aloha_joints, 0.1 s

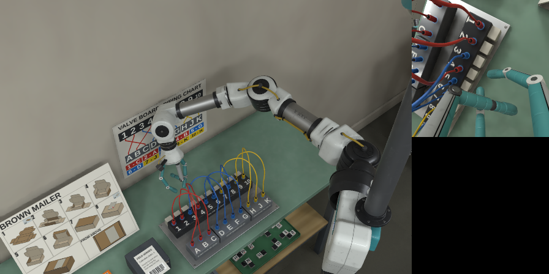R joints 95 35 -116 60 -62 80 -126, 601 -197 122, -23 16 -96, 78 -56 -28, 49, tips 0 53 155, 18 10 199, -17 10 199. Torso joints 400. Base. Camera 153 756 1565, 23 -63 -74, -95 -32 -2
[1.650, 0.611, -2.019, 1.049, -1.076, 1.405, -2.191, 0.28, 0.000, 0.053, 0.155, 0.018, 0.010, 0.199, -0.017, 0.010, 0.199, 0.400, 0.000, 0.000, 0.000]

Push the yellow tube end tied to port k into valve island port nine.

[1.609, 0.536, -2.001, 0.946, -1.033, 1.444, -2.235, 0.28, 0.000, 0.053, 0.155, 0.017, 0.010, 0.199, -0.017, 0.010, 0.199, 0.400, 0.000, 0.000, 0.000]
